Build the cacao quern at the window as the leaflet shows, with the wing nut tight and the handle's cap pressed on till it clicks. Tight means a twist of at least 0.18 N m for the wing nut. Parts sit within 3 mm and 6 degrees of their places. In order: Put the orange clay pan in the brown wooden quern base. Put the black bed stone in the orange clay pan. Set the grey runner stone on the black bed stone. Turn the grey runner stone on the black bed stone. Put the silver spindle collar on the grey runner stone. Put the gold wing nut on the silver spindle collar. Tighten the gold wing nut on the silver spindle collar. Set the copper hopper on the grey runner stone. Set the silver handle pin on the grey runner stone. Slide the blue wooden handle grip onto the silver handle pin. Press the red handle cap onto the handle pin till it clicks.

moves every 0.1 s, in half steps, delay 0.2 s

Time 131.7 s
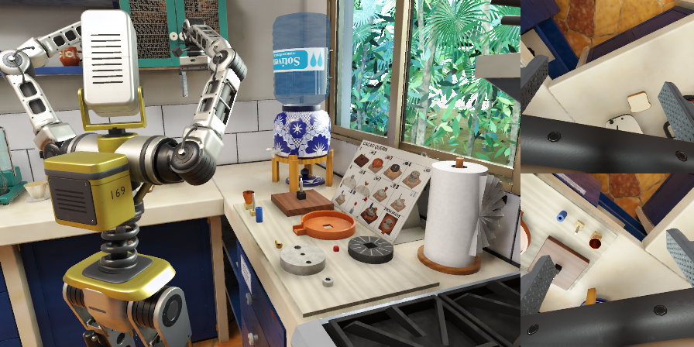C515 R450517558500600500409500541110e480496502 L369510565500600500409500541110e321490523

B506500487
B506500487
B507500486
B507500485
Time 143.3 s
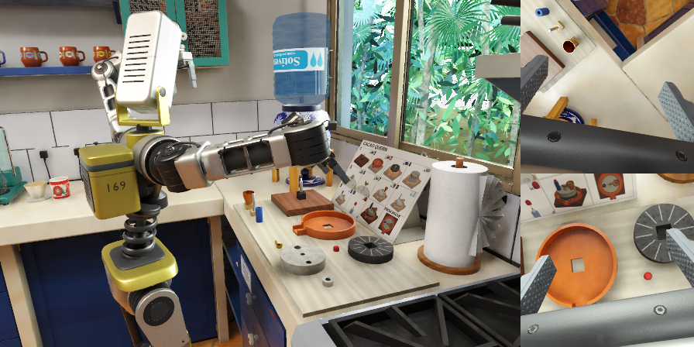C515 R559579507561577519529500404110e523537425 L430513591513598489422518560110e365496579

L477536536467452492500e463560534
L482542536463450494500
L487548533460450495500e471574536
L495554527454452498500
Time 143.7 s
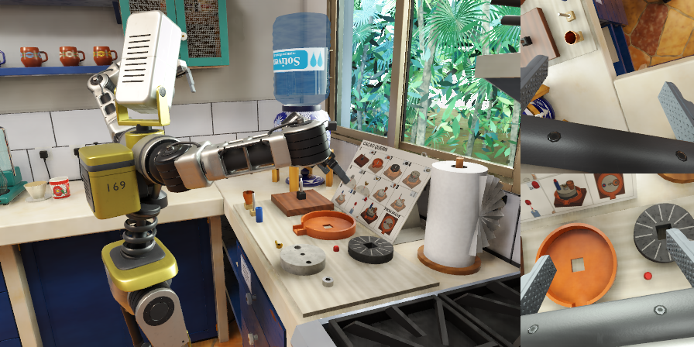C515 R558579507561577519529500404110e523537425 L424521599528592474409534522110e356507585

L504558522449454501500e483584537
L514560515446456504500
L526564507443460510500e502592537
L537564498440466514500e516596537
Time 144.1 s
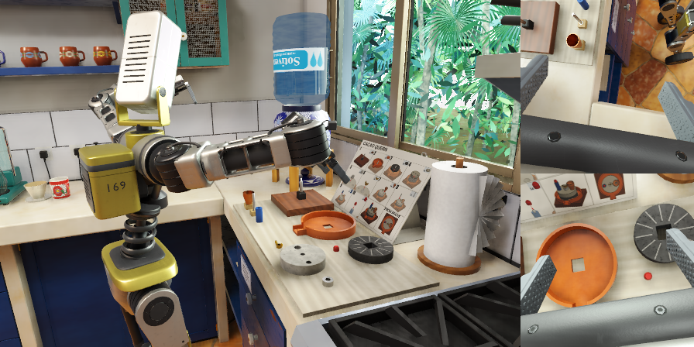C515 R558579507561577519529500404110e523537425 L425535606544576453411532469110e350530595

Re498494501 L547562488438472519500e527596536
L557556474438478524500e538592532
L566550463441484529500e553588530
L579552461446484535500
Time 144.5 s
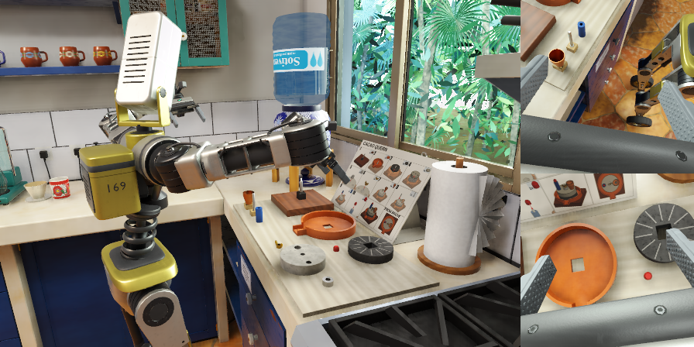C515 R559579507561577519529500404110e523536425 L433547604548557434418504443110e353546601

L599564471459480543500
L616582483473474549500e590560520
L628586479485472552500
L633582468494472552500
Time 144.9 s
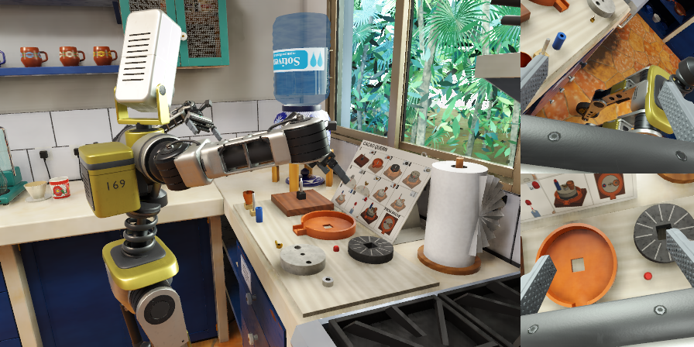C515 R558579507561577519529500404110e523535425 L453561597544544422432459439110e368565607

L634572454501472548500e609516504
L629564445510472544500
L624554439517474539500e607488492
L618544435523474533500
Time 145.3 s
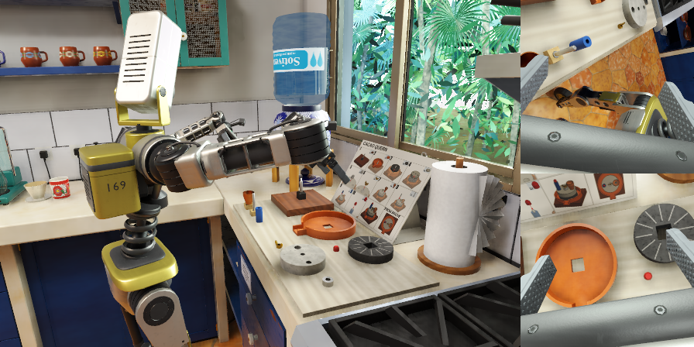C515 R559579507561577518529500404110e523536425 L482578588540557428466437430110e392572610

L607534436528472526500e601468479
L599524438531472518500
R500500500 L591516444534472510500e587454468
L584508450536472505500
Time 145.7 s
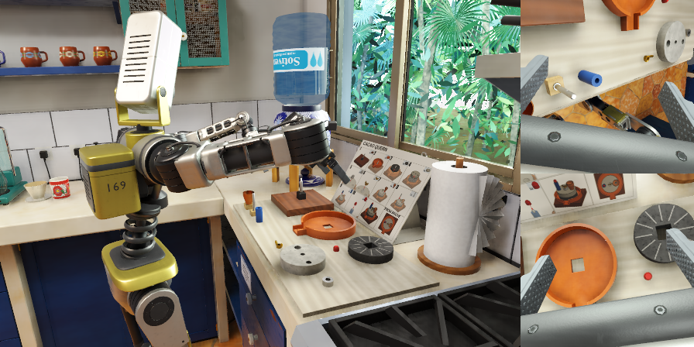C515 R559579507561577518529500404110e523536425 L508587574535578448495446416110e417568607

L575500454535474498500e570446461
L569494459534476492500
L562488467532480489500e551450459
L555486471531482485500e543450461
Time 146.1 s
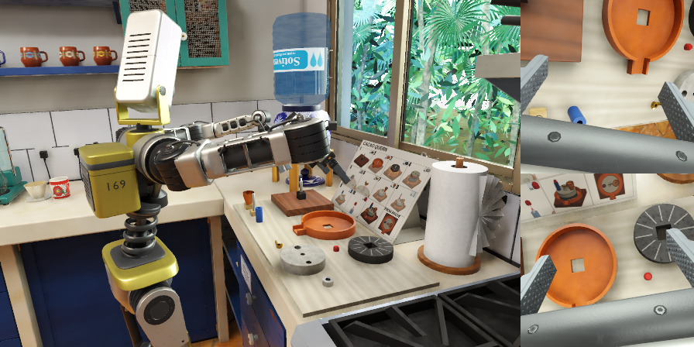C515 R559579507562577519529500404110e523535425 L526588562540589477514470406110e436557599

Re499508498 L549480473527484482500
L542480477522488482500e531462463
L537478480521490483500
L530476483517492485500e519466471
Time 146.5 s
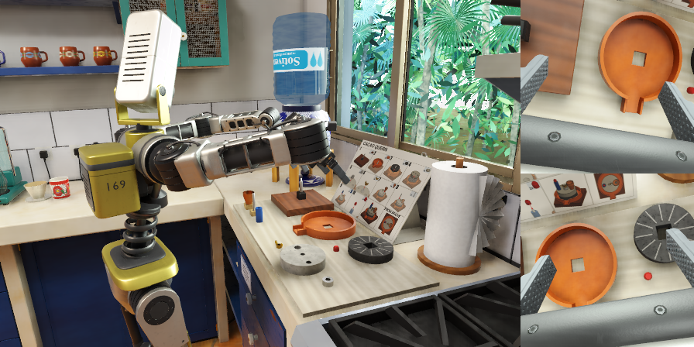C515 R558580507561577519529500404110e523536425 L538585555551586503524489404110e446548590

L523484484513496487500
L519486488511496490500e511480481
L512490492507498492500
L506494495
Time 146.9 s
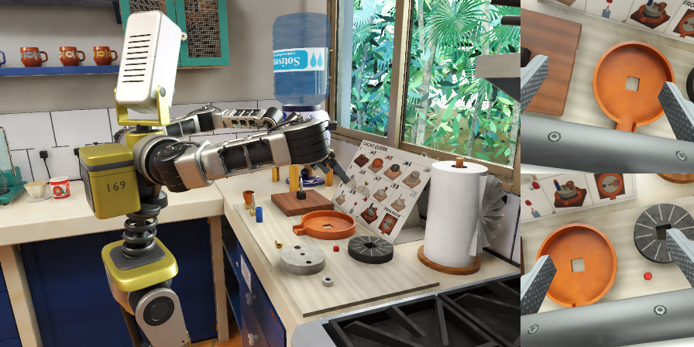C515 R559579507561577519529500404110e523536425 L544580551559579516528498404110e451540583

L502500499502500499500
hold
hold
hold
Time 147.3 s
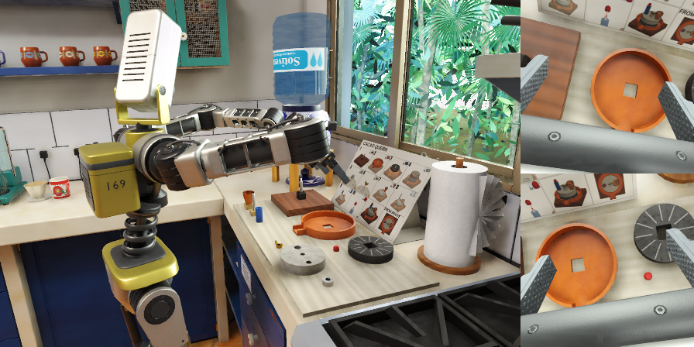C515 R559579507561577519529500404110e523535425 L545579551561577519529500404110e452539581

R503512501500500500460 L503510501500500500460
R505526502500500500460 L504524503500500500460
R507540505500502500460 L508540503500500500460
R508548507500502500462 L512550505500500500461
R510554506 L512554507
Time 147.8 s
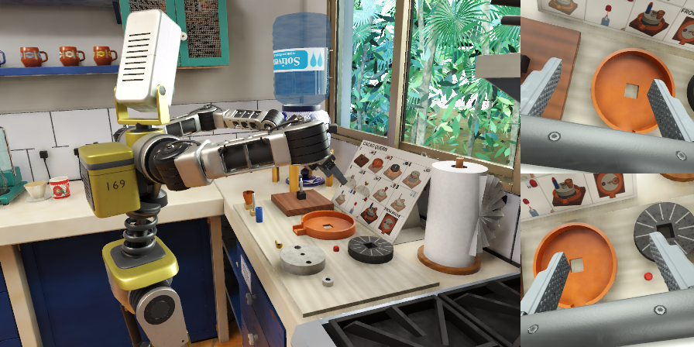C515 R559582507561577518529500404070e523537425 L546582551561577519529500404072e452540581

R509558505 L512556507500502500500
R509558505 L512558505
R512558505 L512558505
R512558505 L511558504
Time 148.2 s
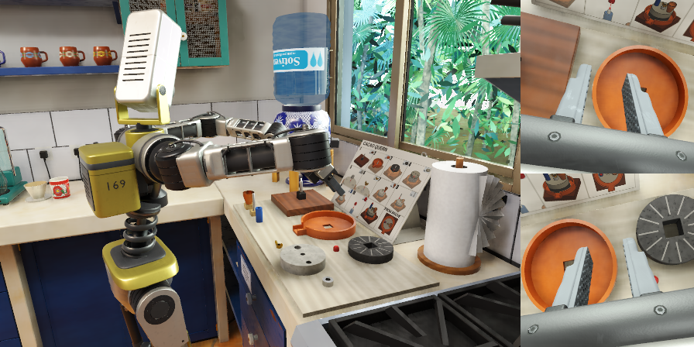C515 R561594509561577518528499404032e525542427 L548593552561577519528500404033e454546580

R510556506502502499500 L510560506
R508556507 L509560505499502498500
R508558507e505520520 L509558505
R505558506 L507558505
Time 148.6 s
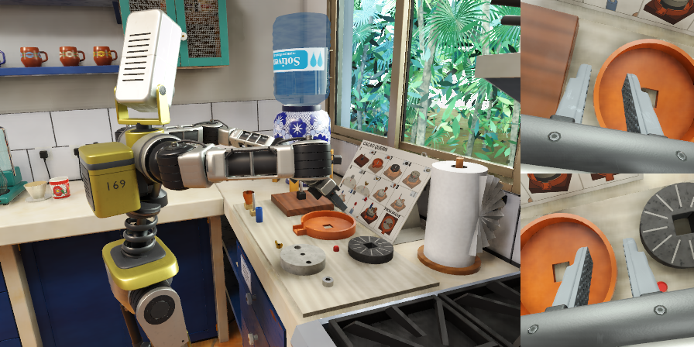C515 R564607510562577518528500404032e526548430 L551607554561577518528501404033e455554579

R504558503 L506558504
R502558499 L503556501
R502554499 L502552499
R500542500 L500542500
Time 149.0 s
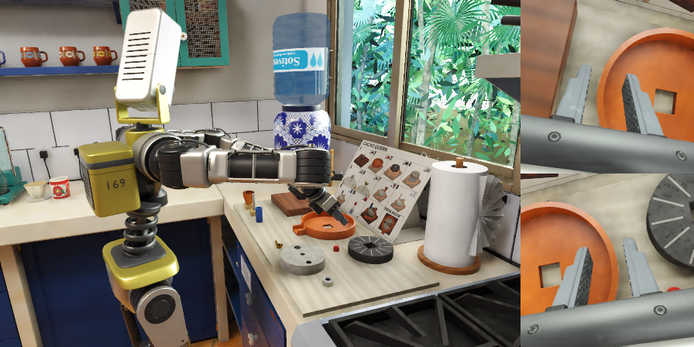C515 R565620511562577518527500404032e527553434 L553620555562576518527500404033e456561576

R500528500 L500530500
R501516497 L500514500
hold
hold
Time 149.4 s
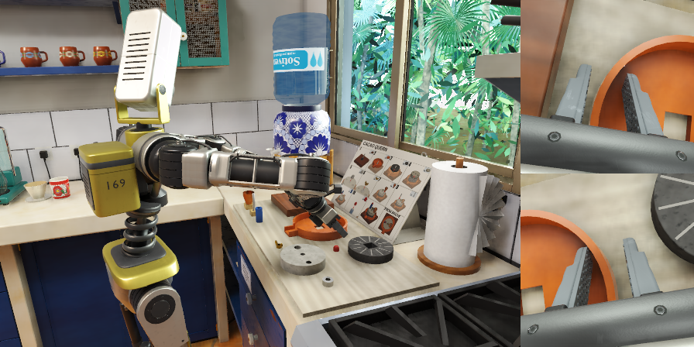C515 R565629512562576518528500404032e527558436 L553629555562576518527500404033e456567574

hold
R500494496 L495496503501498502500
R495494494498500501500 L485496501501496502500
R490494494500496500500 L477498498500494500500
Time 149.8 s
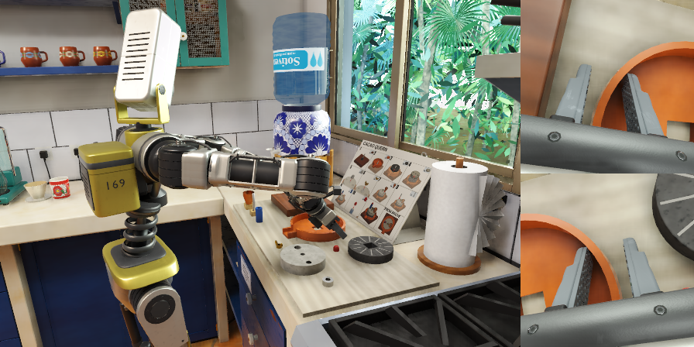C515 R564630512562577518528500404032e527558436 L553630554562576517527500404033e456567574

R485496492499494498500 L470498497500492500500
R482498491499496498500 L467498496500492500500
R480498492500496500500 L469498495500492500500
R480500496500494500500 L473500495500494500500
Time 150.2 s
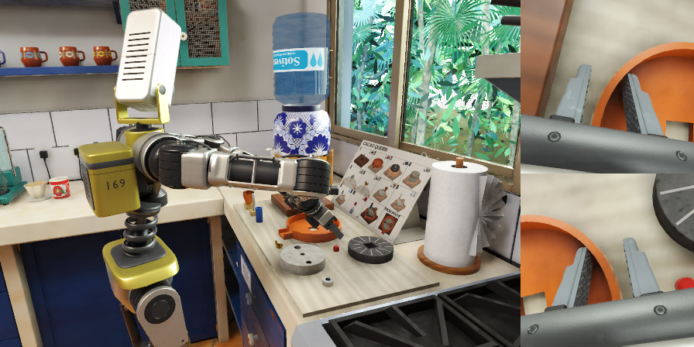C515 R561629511561577520532500405032e527558433 L547629553561577519530500405033e454566577

R486500498 L480500496500496500500
R493500499500498500500 L490500498
L496500497
hold
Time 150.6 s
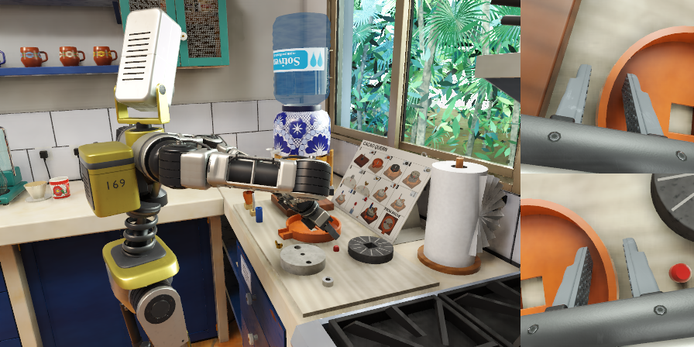C515 R557629509560577522535500406032e526558431 L542629552560577522535500406033e452566580

hold
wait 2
R500502500 L500502500
R500504500 L500504500
R500504500 L500504500
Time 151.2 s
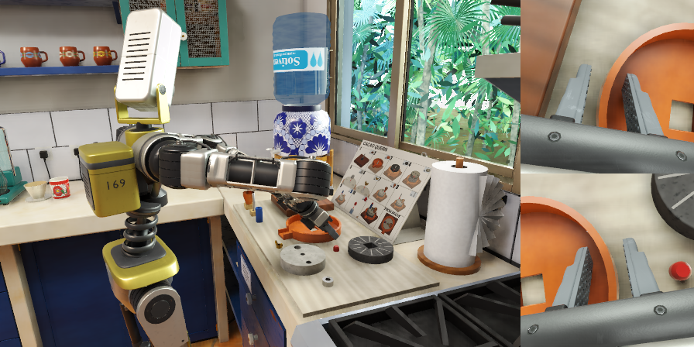C515 R557629509560577522535500406032e526558431 L541629552560577522535500406033e452566580

hold
hold
R497500499 L496500497
R492500497 L491500495
R488498493 L485500496
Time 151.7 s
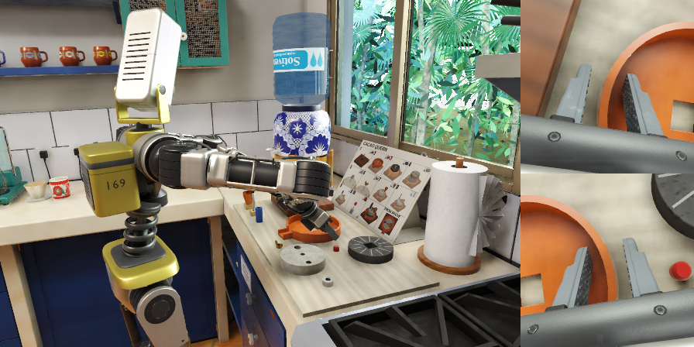C515 R557630509560577522535500406032e526558431 L541630552560577522535500406033e452566580

R486498494 L482500495500498500500
R487500495500498500500 L485500496
R489500496 L489502496
hold
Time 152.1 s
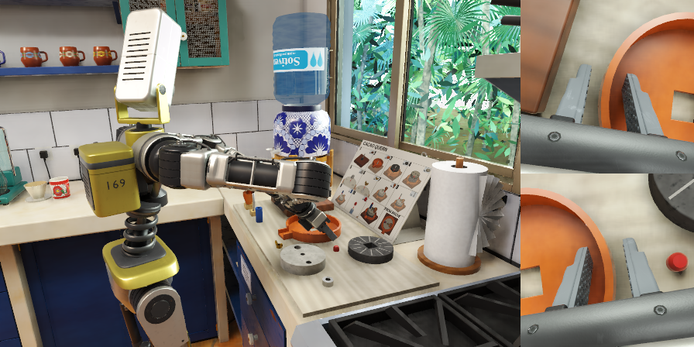C515 R555630508560577522535500406032e526558430 L538630551560577522535500406033e451566581

R497500499
hold
hold
R500500500500500500468 L500498500500500500468
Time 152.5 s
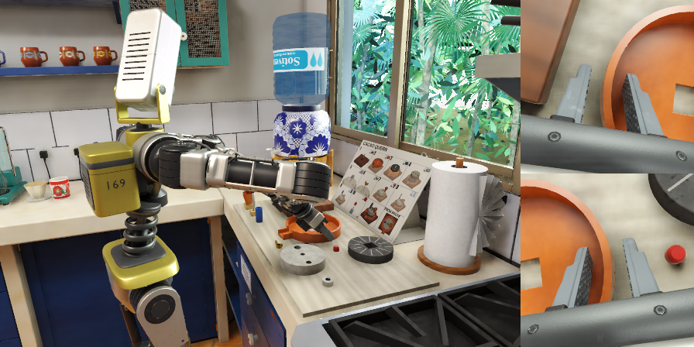C515 R553630508560577523536500407032e526559429 L537630550560577523535500406033e451567582

hold
L500500500
hold
hold
hold
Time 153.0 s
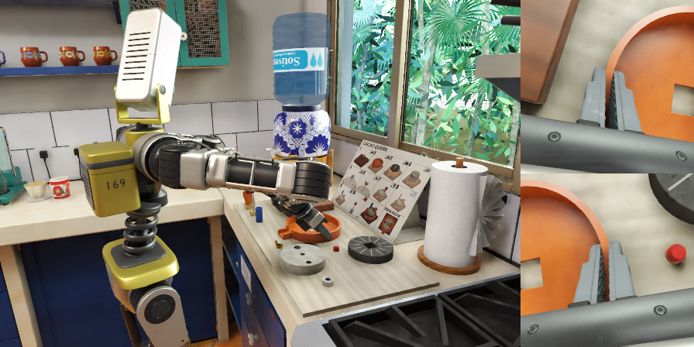C515 R553630508560577522535500406006e526559429 L537630550560577523536500407006e451567582

hold
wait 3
R500492500 L500490500
R500480500 L503478501
R500462500e501478493 L503462501
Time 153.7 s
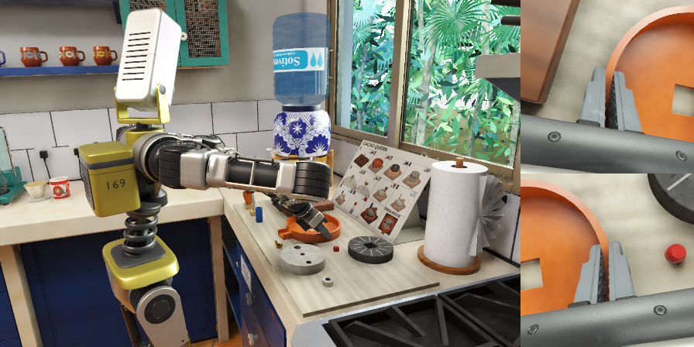C515 R553630508560577522535500406005e526558429 L537630550560577523536500407006e451567582

R496452502 L498454501e500470509
R497450508e499476494 L499450507
R500448513 L502450513
R498458519 L501460520500502500500
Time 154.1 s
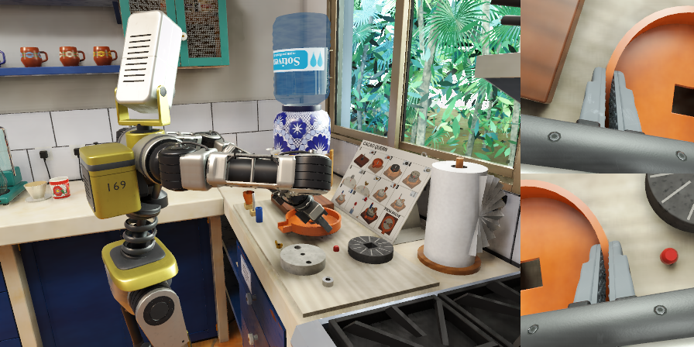C515 R553621508560577522535499406005e526554429 L537621550560577523536500407006e451563583

R499456530502500499500 L503458530
R499460534 L503460534
R497462535 L502462535500502500500
R497464535502500499500 L502462535500504500500
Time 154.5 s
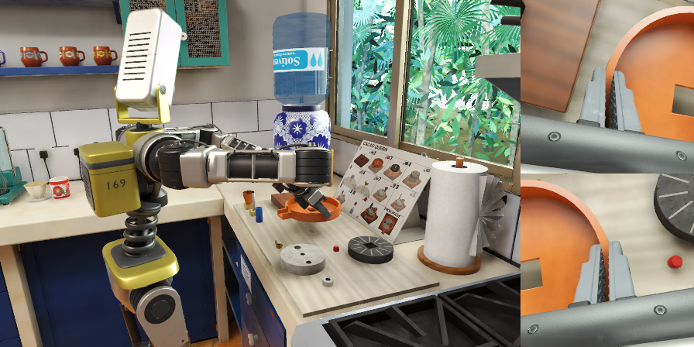C515 R553612513560577521534499406005e526551431 L537612556560577522535500406006e449557586

R497464535 L500462536
R500464536502500499500e502480532 L502462535
R499464534 L502464535500502500500
R497462535 L502464537500504500500
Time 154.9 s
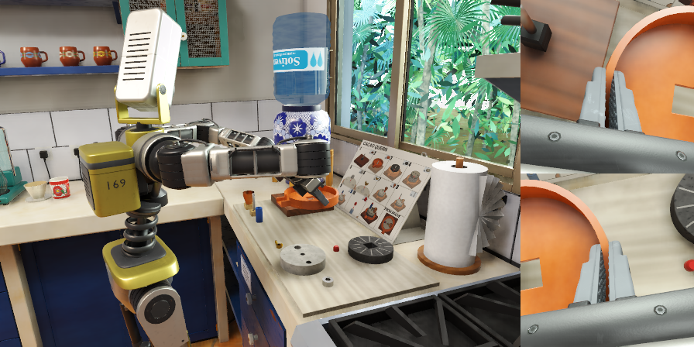C515 R553604521560577521533500406005e527548438 L537604564560577522534500406006e445553591

R495464536500500500500 L502466537500504500500
R497470539 L501472542
R498478541502500499500 L500480545
R497486544 L499488547500502500500
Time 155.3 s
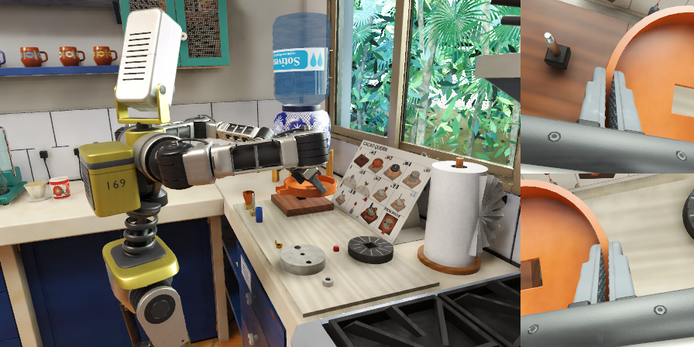C515 R552597529561577519531499405005e527544446 L538597572561577520532500405006e442549594

R496492546 L495494549500502500500e479494517
R496498546502500499500 L496496551
R497500548 L498496550502502499500
R495500549 L499498552500502500500
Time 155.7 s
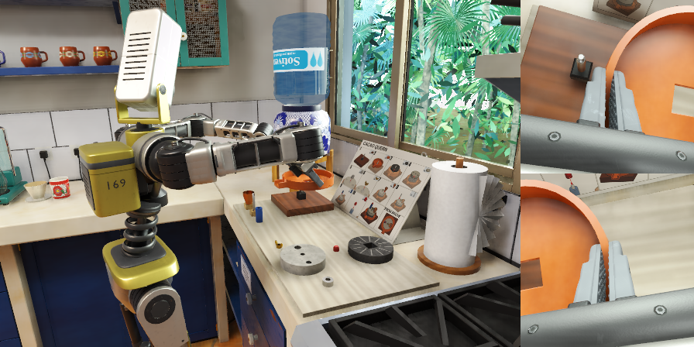C515 R551595539561577519530499405005e527543456 L538595582561577519531500405006e437548598

R495498549500500500500 L499498552500502500500
R495498549 L496496551500502500500
R497498548502500499500 L495496549500502500500
R497498548 L497496548
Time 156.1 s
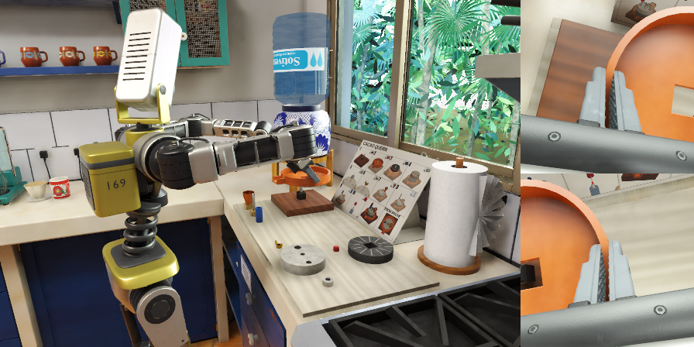C515 R550595550561577518529500404005e524544467 L537595594561577519530500404006e434549600

R499498547 L498498550500504500500
R499500547 L497498548
R497500544501500497500 L498498546
R498498532 L498498537
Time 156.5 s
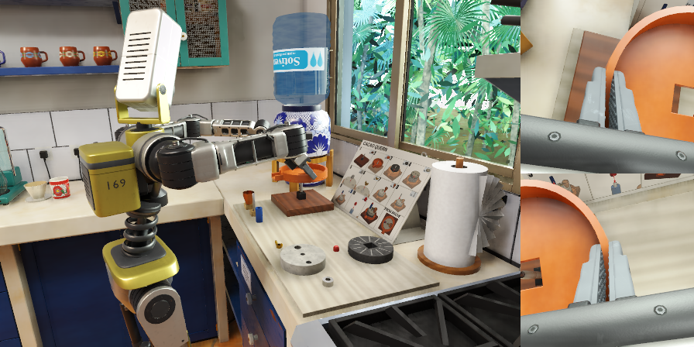C515 R549595563561577518528500404005e518545481 L537595606561577518528500404006e431550602

R498498523 L499498525500502500500
L497498513
R501498502500498500500
hold
